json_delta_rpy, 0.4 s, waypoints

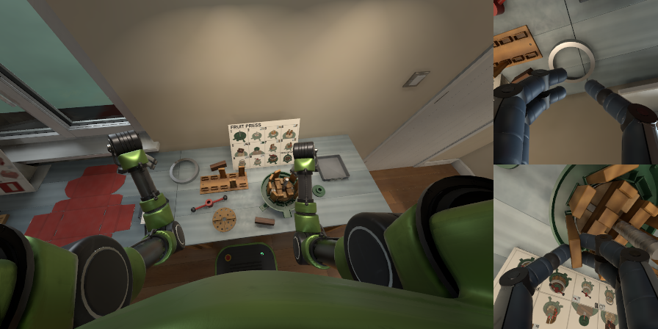R 481 -305 198, -5 8 -100, -61 79 9, 6, tips 0 -12 144, 12 11 146, -12 10 147. L 528 398 313, 16 -6 -98, 35 94 0, 20, tips 0 19 145, 12 -18 146, -12 -18 146. Base. Head -6 59. Camera 101 -6 950, 51 -5 -86, -10 -99 0

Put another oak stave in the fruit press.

{"right": {"position": {"x": -0.1, "y": 0.5, "z": -11.8}, "rotation": {"roll": 0.6, "pitch": 0.0, "yaw": 0.0}, "grip": 0.00, "thumb": {"thumb_x": 0.0, "thumb_y": 19.2, "thumb_z": -9.7}, "index": {"index_x": 0.0, "index_y": -15.1, "index_z": -7.2}, "middle": {"middle_x": 0.0, "middle_y": -16.9, "middle_z": -8.1}}, "left": {"position": {"x": -0.1, "y": -0.2, "z": 0.1}, "thumb": {"thumb_x": 0.0, "thumb_y": -0.1, "thumb_z": 0.0}, "index": {"index_x": 0.0, "index_y": 0.8, "index_z": -0.1}, "middle": {"middle_x": 0.0, "middle_y": 0.7, "middle_z": -0.1}}, "base": {"forward": 0.0, "left": 0.1, "turn_left": 0.0}}
